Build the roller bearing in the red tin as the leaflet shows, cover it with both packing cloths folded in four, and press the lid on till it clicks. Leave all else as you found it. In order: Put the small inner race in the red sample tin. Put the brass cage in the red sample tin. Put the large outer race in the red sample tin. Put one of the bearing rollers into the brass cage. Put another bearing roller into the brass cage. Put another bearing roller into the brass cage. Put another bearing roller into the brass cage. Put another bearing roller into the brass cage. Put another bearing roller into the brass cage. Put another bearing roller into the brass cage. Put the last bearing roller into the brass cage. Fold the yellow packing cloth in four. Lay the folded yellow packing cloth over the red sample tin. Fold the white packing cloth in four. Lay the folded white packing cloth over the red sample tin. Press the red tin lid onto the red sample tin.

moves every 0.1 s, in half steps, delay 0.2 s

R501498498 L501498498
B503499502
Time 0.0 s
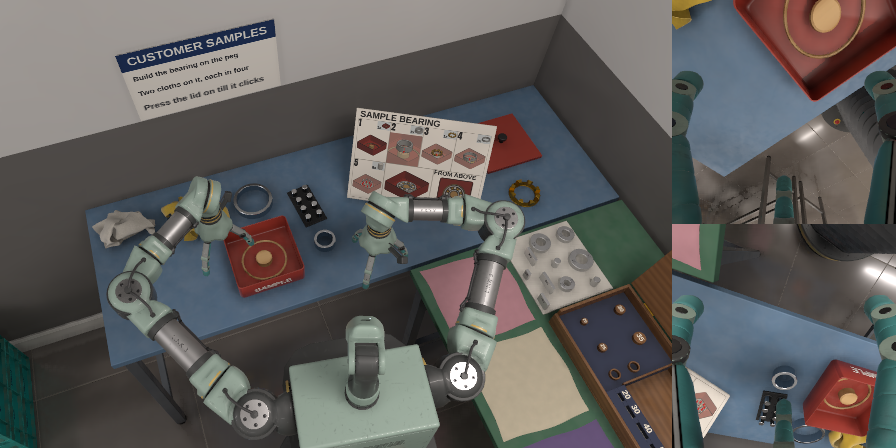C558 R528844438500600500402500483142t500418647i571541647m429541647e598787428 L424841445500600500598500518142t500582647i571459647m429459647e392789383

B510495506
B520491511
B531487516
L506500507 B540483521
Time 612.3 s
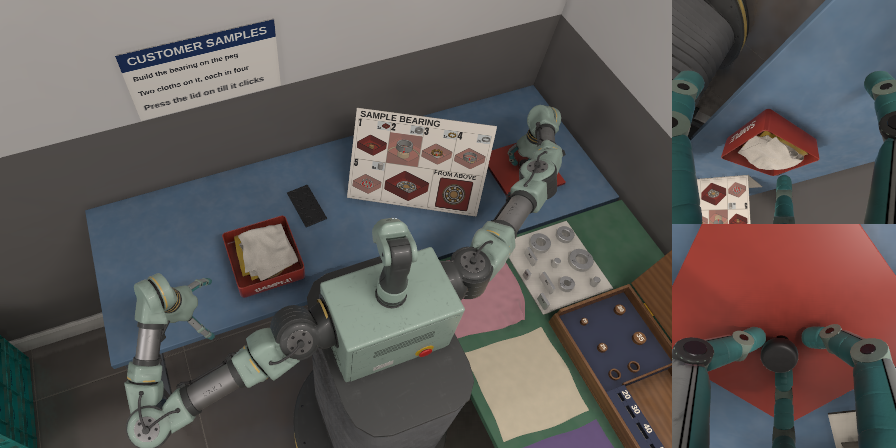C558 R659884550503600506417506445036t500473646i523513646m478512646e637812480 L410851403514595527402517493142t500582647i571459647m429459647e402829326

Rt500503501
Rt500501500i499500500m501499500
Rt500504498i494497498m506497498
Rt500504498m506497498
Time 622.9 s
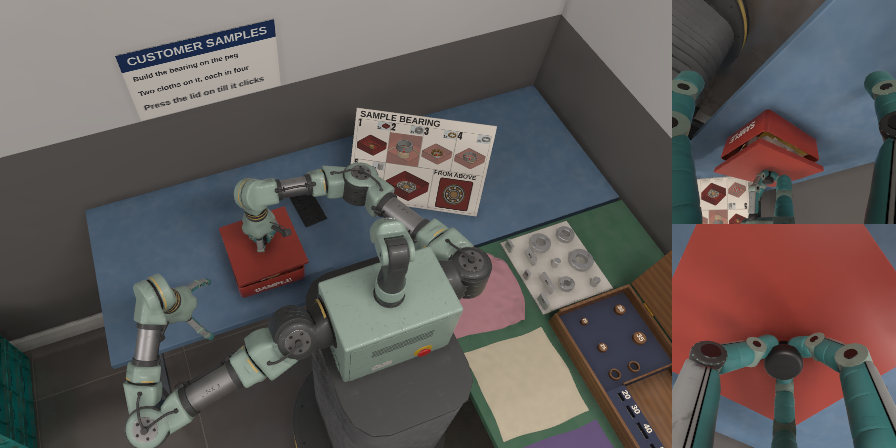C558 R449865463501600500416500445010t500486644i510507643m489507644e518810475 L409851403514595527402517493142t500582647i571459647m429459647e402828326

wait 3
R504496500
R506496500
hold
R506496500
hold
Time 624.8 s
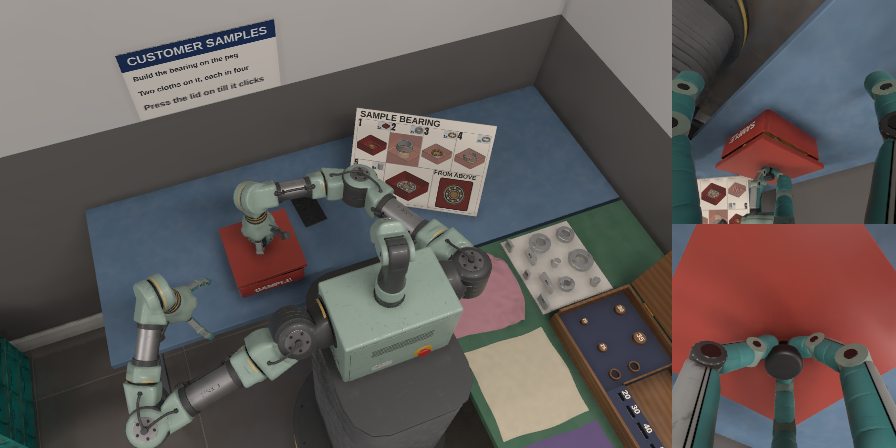C558 R448867462500600501415500447010t500486644i510507643m489507644e518812474 L409851403514595527402517493142t500582647i571459647m429459647e402828326

Rt499511495m520486485
R503498499
hold
hold
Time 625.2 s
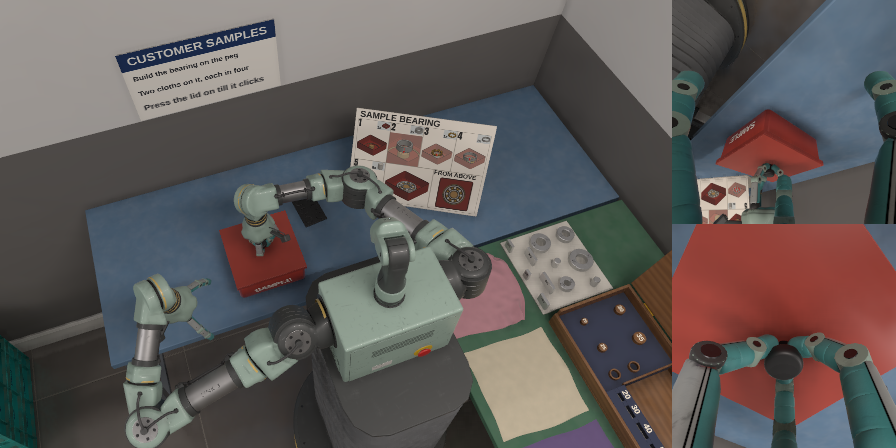C558 R448869462500600501415501448010t500486644i510507643m489507644e518813474 L410851403514595527402517493142t500582647i571459647m429459647e402828326

R503498499
R503498499499500502500
R504500500
R504500500
R504502500
R503502499
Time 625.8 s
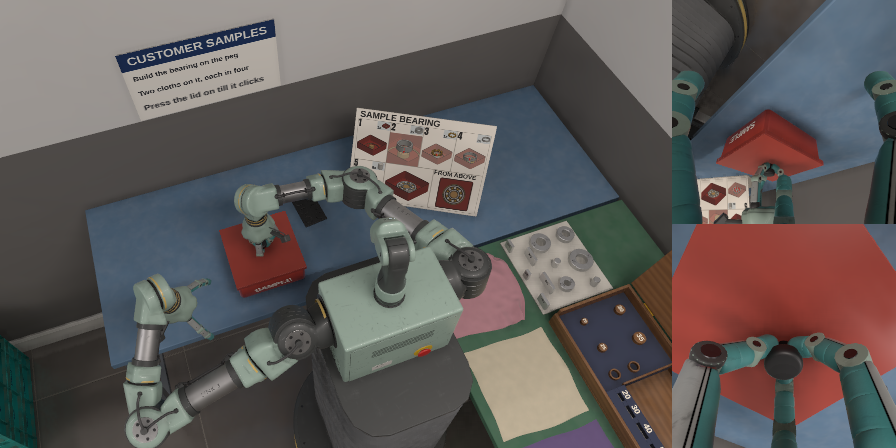C558 R448869462499600501415500448010t500486644i510507643m489507644e518814474 L409851403514595527402517493142t500582647i571459647m429459647e402828326

R503504499
R503504499
R503504499
R503504499502500501500
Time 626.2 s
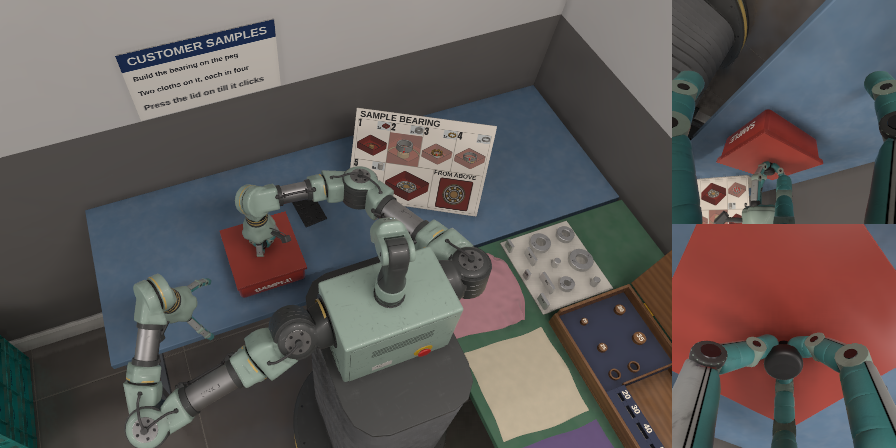C558 R448870462499600501415500448010t500486644i510507643m489507644e518814474 L410851403514595527402517493142t500582647i571459647m429459647e402828326

R503504499
R503504499
R503504499
R503504499
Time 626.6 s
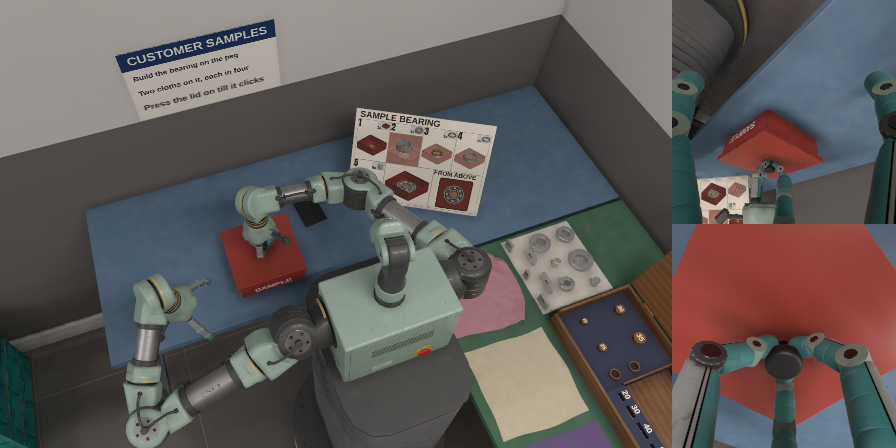C558 R448871462499600501415500448010t500486644i510507643m489507644e518815474 L410851403514595527402517493142t500582647i571459647m429459647e402828326

R503506499
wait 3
R503510499
R502516501
R504518501
hold
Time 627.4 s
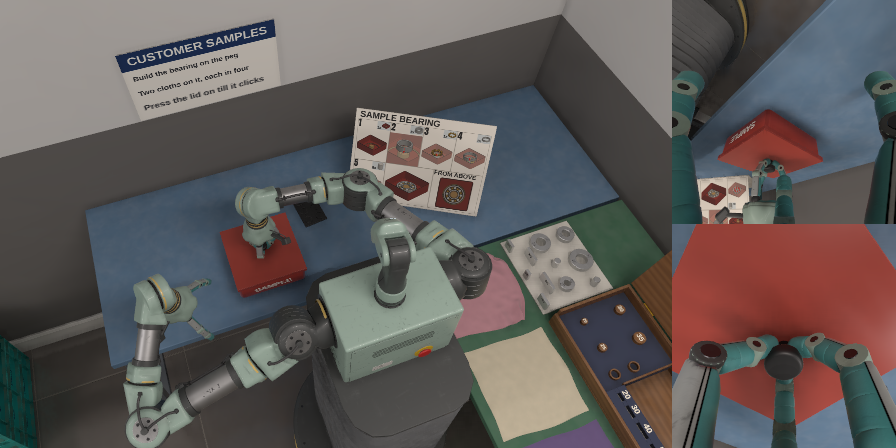C558 R448872462499600502415500448010t500486644i510507643m489507644e518815474 L410851403514595527402517493142t500582647i571459647m429459647e402828326

R504518501t500514493i482488487m521487486
hold
R502520501
hold
hold
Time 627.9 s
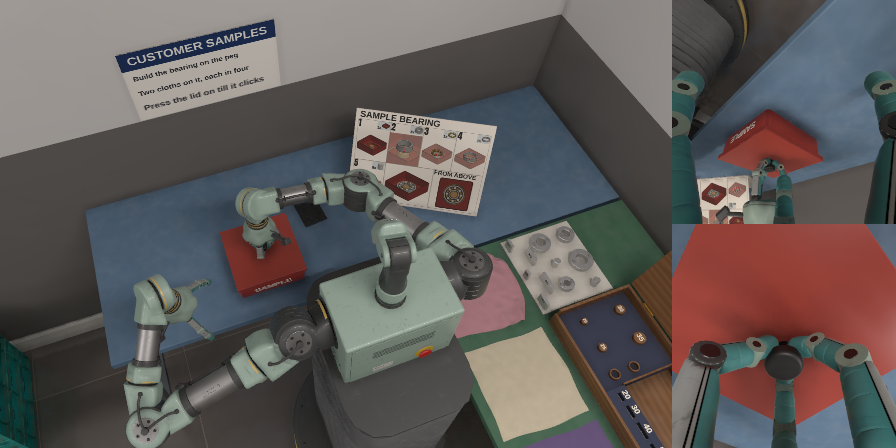C558 R448872462499600502415500448010t500486643i510507643m489507644e518816474 L410851403514595527402517493142t500582647i571459647m429459647e402828326

hold
hold
R504522501
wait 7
R502508501
R502516501
R504518501
R504516501
hold
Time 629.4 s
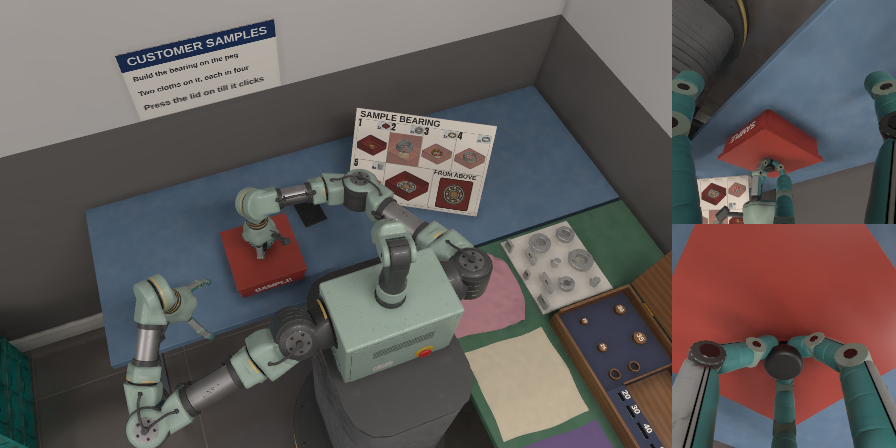C558 R448872462499600502415500448010t500486643i510506643m489507644e518816474 L410851403514595527402517493142t500582647i571459647m429459647e402828326

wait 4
R504514501
R504510501
R504506501
R504504501
R504500501
R504498501
hold
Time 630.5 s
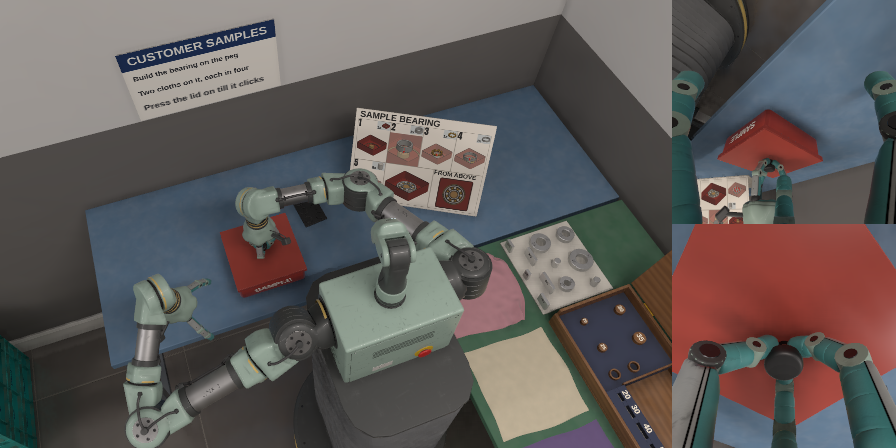C558 R448872462499600501415500448010t500486643i510506643m489507644e518816474 L409851403514595527402517493142t500582647i571459647m429459647e402828326

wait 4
R504496501
R504494501
hold
R504492501
hold
hold
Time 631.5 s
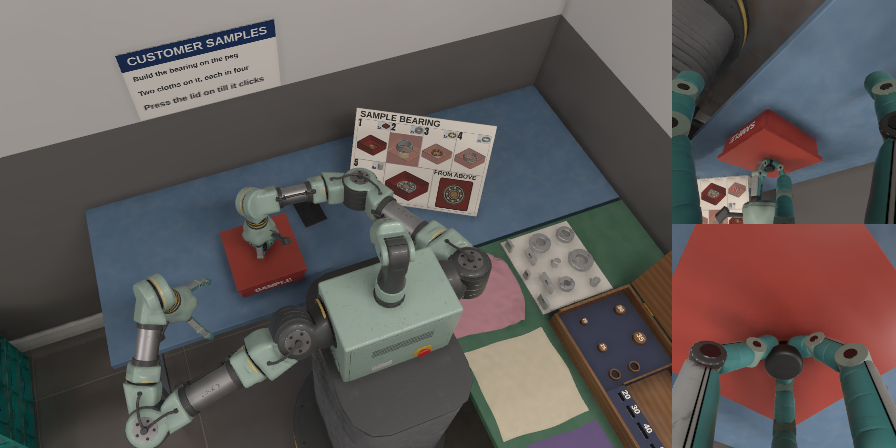C558 R448872462499600501415500448010t500486644i510506644m489507644e518815474 L409851403514595527402517493142t500582647i571459647m429459647e402828326

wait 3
R503496499
hold
R503496499500500500500
hold
Rt500509496i488493493m513492492
Rt500502499i498499499m502499499
Rt500499500i501500500m499501500
Rt500497500i502501500m498501500
Rt500496500i503502500m497502500
Rt500492501i507504501m493504501
Rt500488502i512506502m489506502
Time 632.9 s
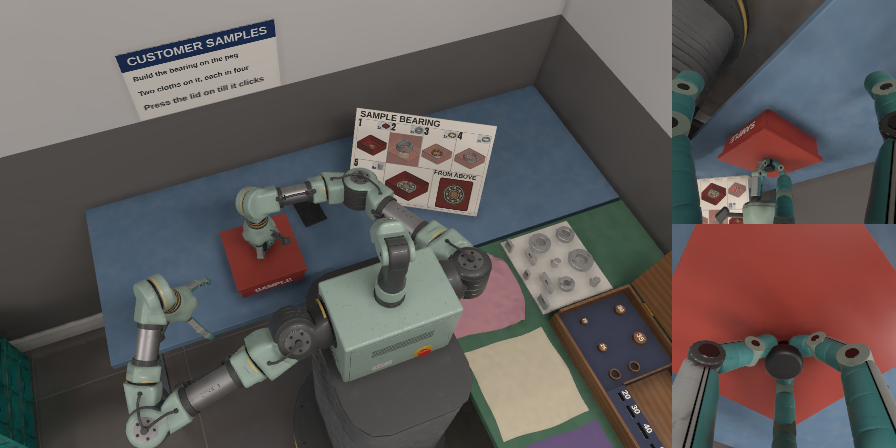C558 R448872462499600501415500448014t500484644i512507644m488508644e518815474 L410851403514595527402517493142t500582647i571459647m429459647e402828326

Rt500488502i513507502m489505502
Rt500490502i511506502
Rt500493502i508505502m495502501
Rt500487502i514508502m489506501
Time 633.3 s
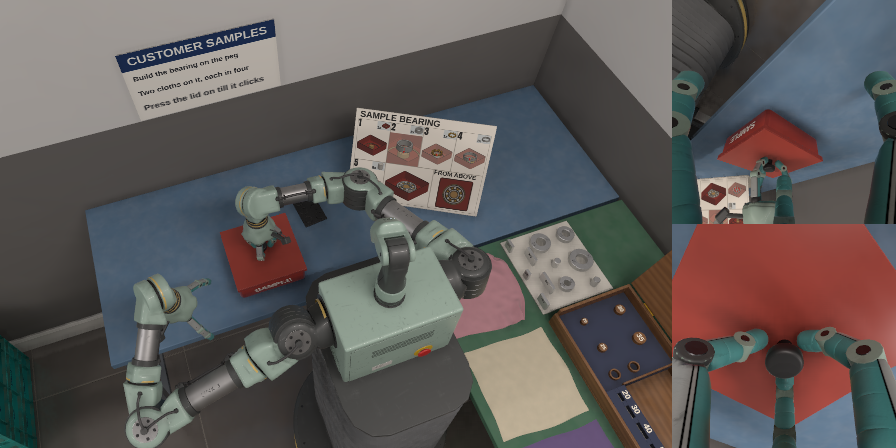C558 R448871462499600501415500448034t500473645i521512645m479513646e518815474 L410851403514595527402517493142t500582647i571459647m429459647e402828326

R504498500t500484501i516509501
R504496500t500485500i515509500m494504500
R504496500t500485499i517510500m494504500
R503492499500498500500t500494500i515508500m493504500
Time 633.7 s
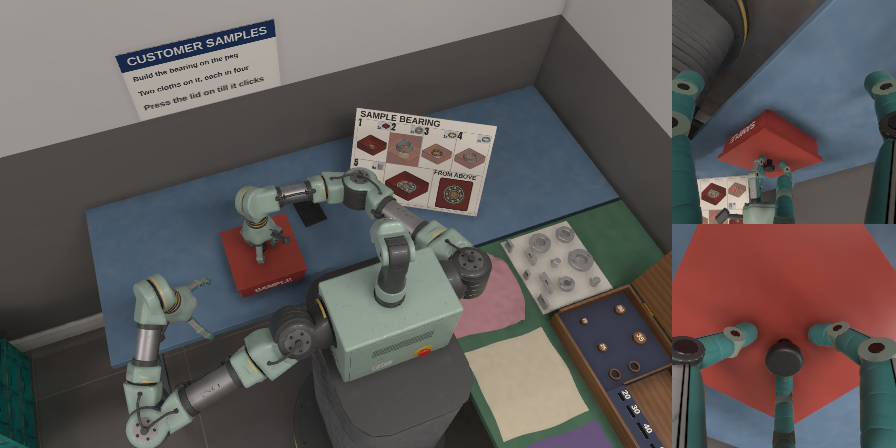C558 R448871462499600501415500448062t500458647i533519646m468519647e518815474 L409851403514595527402517493142t500582647i571459647m429459647e402828326

R503486499498494499500t500498500i514508499m491505500
R504474500496492499500t500502500i501501500
R506462500i494497500
R511448500i492495501
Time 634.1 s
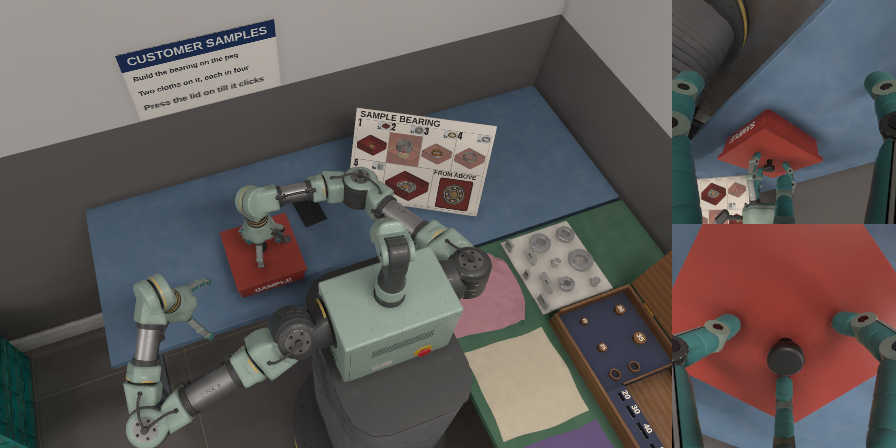C558 R448870462499600501415500447085t500449647i549528646m462522647e518814474 L409851403514595527402517493142t500582647i571459647m429459647e402828326

R519434501
R533426502i497498500
R551418506
R571420509
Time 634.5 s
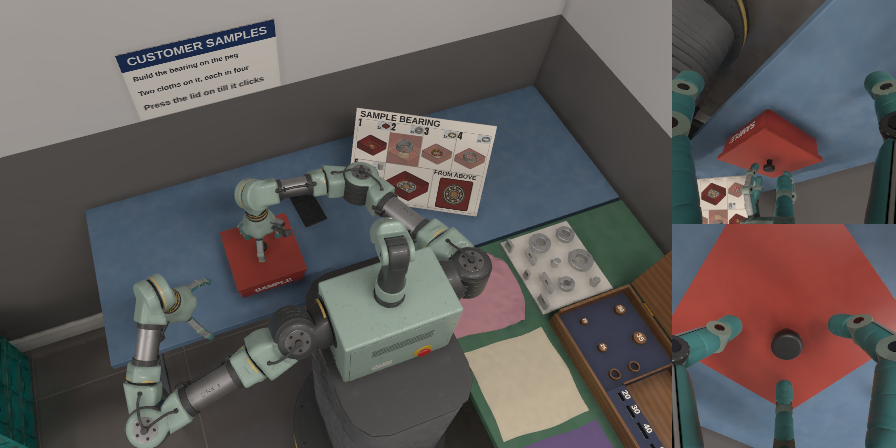C558 R450862462500600499417499445082t500451646i543525647m458524647e520807476 L409851403514595527402517493142t500582647i571459647m429459647e402828326

R591428513
R606442514
R614458515e592468551
R616470515e595480548
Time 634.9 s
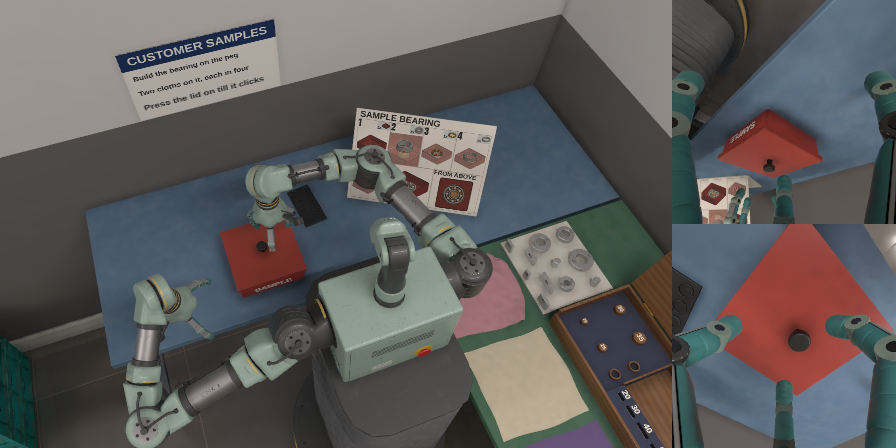C558 R459850464499600500417499445082t500451646i542524646m458525647e528799482 L410851403514595527402517493142t500582647i571459647m429459647e402828326

R610482515
R600488513
R584494510
R567498508
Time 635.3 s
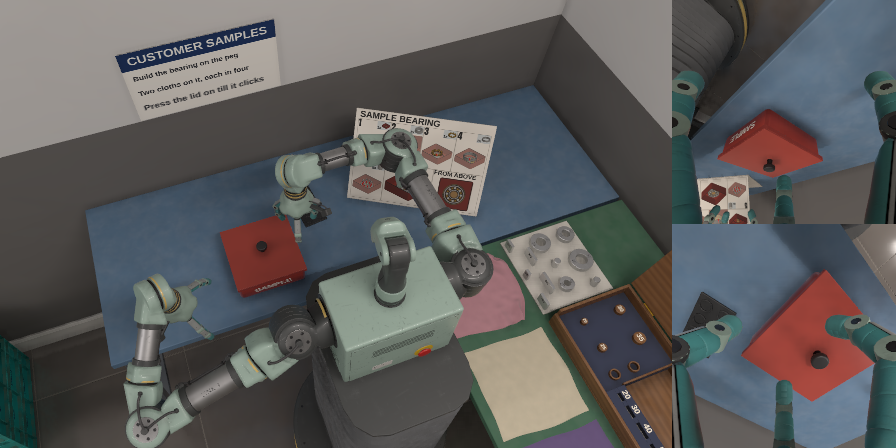C558 R480844467499600500417499445082t500451646i542524646m458525647e548793492 L410851403514595527402517493142t500582647i571459647m429459647e402828326

R549498505
R534498506501500498500
hold
hold
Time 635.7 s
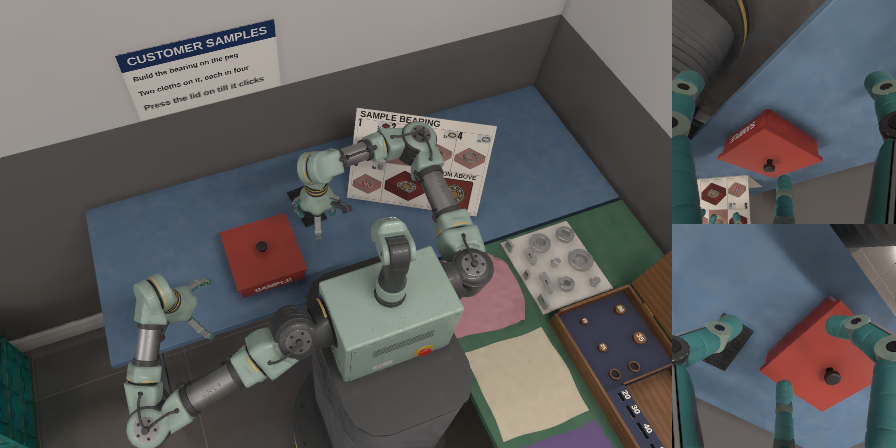C558 R490844469500600499417499445082t500451646i542524646m458525647e556792495 L410851403514595527402517493142t500582647i571459647m429459647e402828326

hold
hold
hold
hold
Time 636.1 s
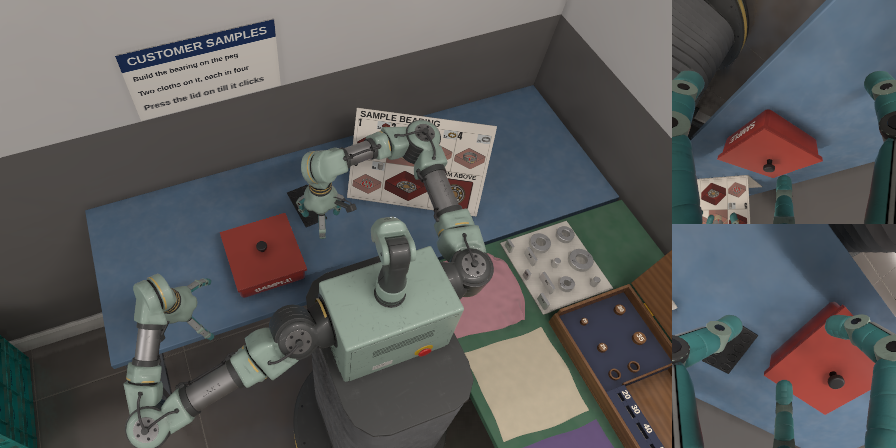C558 R492844469500600500417500445082t500451646i542524646m458525647e557792495 L409851403514595527402517493142t500582647i571459647m429459647e402828326

hold
hold
hold
hold
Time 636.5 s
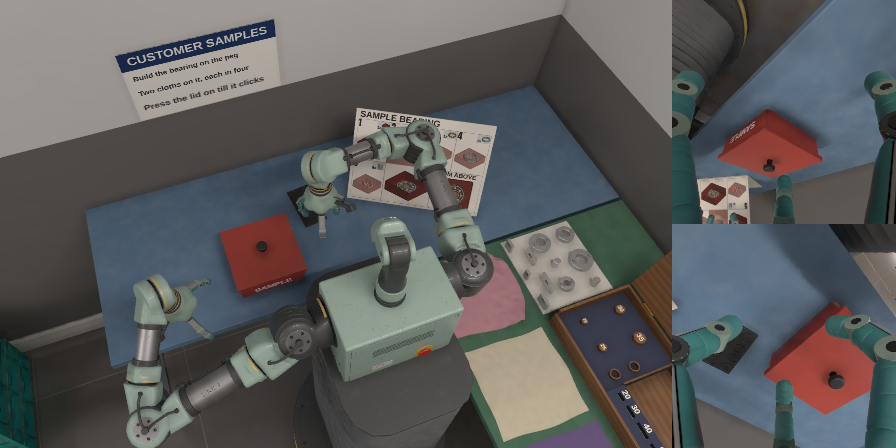C558 R492844469500600500417500445082t500451646i542524646m458525647e557792495 L410851403514595527402517493142t500582647i571459647m429459647e402828326

hold
hold
hold
hold
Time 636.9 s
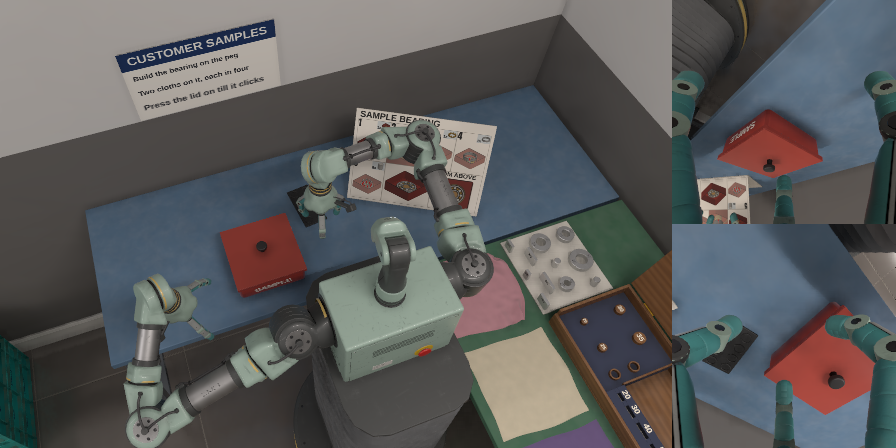C558 R492844469500600500417500445082t500451646i542524646m458525647e557792495 L410851403514595527402517493142t500582647i571459647m429459647e402828326

done
